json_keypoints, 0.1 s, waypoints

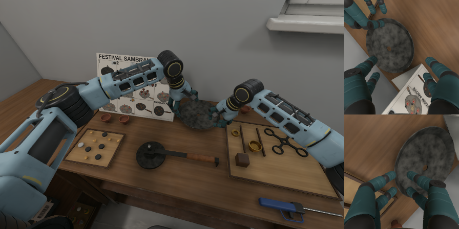R 596 -93 64, 25 25 -93, 66 66 36, 19, tips 19 -18 131, 19 17 131, -19 18 131, -19 -18 131. L 592 57 131, 27 -24 -93, -70 62 -36, 91, tips 19 53 131, 19 -54 131, -19 -54 131, -19 54 131. Base. Head 12 45. Camera 134 17 527, 69 15 -71, 21 -98 0
{"right": {"points": [565.6, -122.9, 175.8, 583.1, -105.8, 56.7, 609.1, -79.8, 70.7], "thumb": [18.7, -18.1, 131.3], "index": [18.6, 17.4, 130.9], "middle": [-18.6, 17.5, 131.0], "ring": [-18.6, -17.6, 130.8]}, "left": {"points": [560.6, 86.0, 243.4, 553.7, 92.0, 111.5, 631.1, 22.6, 151.2], "thumb": [18.6, 53.4, 131.3], "index": [18.6, -54.1, 131.4], "middle": [-18.6, -54.1, 131.4], "ring": [-18.6, 54.0, 131.4]}, "base": [0.0, 0.0, 0.000], "head": [0.210, 0.784]}

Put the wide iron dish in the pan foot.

{"right": {"points": [564.1, -122.5, 154.1, 581.7, -105.9, 35.0, 607.5, -79.5, 49.0], "thumb": [18.7, -18.3, 131.3], "index": [18.6, 17.7, 131.5], "middle": [-18.6, 17.9, 131.6], "ring": [-18.6, -17.8, 131.4]}, "left": {"points": [559.7, 87.3, 189.5, 563.9, 82.2, 63.4, 619.0, 33.4, 91.9], "thumb": [18.6, 35.3, 131.4], "index": [18.6, -36.9, 131.5], "middle": [-18.6, -36.9, 131.5], "ring": [-18.6, 36.9, 131.5]}, "base": [-0.1, 0.1, 0.000], "head": [0.217, 0.784]}
